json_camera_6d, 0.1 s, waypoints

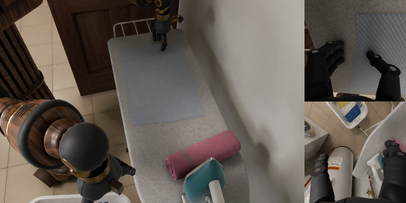R -107 208 597, 0 59 81, 53 -69 50, 126, tips 0 -75 145, 23 74 147, 0 74 147, -23 74 147. L 41 -273 1214, -1 56 83, 20 82 -54, 52, tips 0 36 144, 23 -34 146, 0 -34 146, -23 -34 146. Camera 1719, 0 -59 -81
{"right": {"position": [-0.107, 0.208, 0.597], "rotation": [-0.849, -0.429, 0.307, 0.528, -0.686, 0.501], "gripper": 0.126, "thumb": [0.000, -0.075, 0.145], "index": [0.023, 0.074, 0.147], "middle": [0.000, 0.074, 0.147], "ring": [-0.023, 0.074, 0.147]}, "left": {"position": [0.041, -0.273, 1.214], "rotation": [0.979, -0.162, 0.122, 0.202, 0.816, -0.542], "gripper": 0.052, "thumb": [0.000, 0.036, 0.144], "index": [0.023, -0.034, 0.146], "middle": [0.000, -0.034, 0.146], "ring": [-0.023, -0.034, 0.146]}}

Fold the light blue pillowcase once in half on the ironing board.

{"right": {"position": [-0.106, 0.207, 0.598], "rotation": [-0.849, -0.429, 0.307, 0.528, -0.686, 0.501], "gripper": 0.126, "thumb": [0.000, -0.075, 0.145], "index": [0.023, 0.074, 0.147], "middle": [0.000, 0.074, 0.147], "ring": [-0.023, 0.074, 0.147]}, "left": {"position": [0.031, -0.290, 1.226], "rotation": [0.980, -0.156, 0.122, 0.198, 0.802, -0.564], "gripper": 0.057, "thumb": [0.000, 0.039, 0.145], "index": [0.023, -0.036, 0.146], "middle": [0.000, -0.036, 0.146], "ring": [-0.023, -0.036, 0.146]}}
